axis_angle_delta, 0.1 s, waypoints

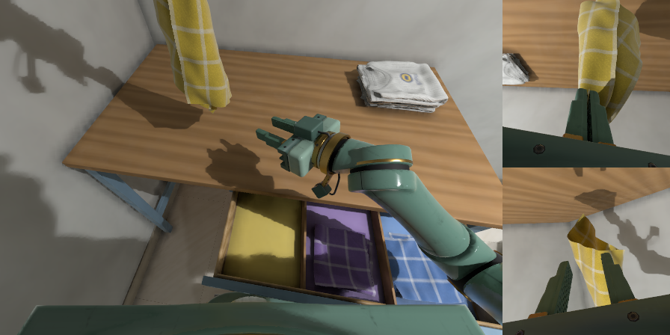R 463 -39 970, 68 66 -31, -70 71 -3, 36. L 547 99 1200, 45 -24 -86, 46 89 -1, 2. Base. Head 0 57. Camera 172 0 1275, 54 0 -84, 0 -100 0

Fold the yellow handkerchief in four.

right position: 0.1 -0.7 -0.3; rotation: 0.42 0.65 0.63 2.4
left position: 0.1 0.2 -0.1; rotation: 0.46 -0.15 -0.87 9.7; gripper: 0.0
base: 0.0 0.0 0.0
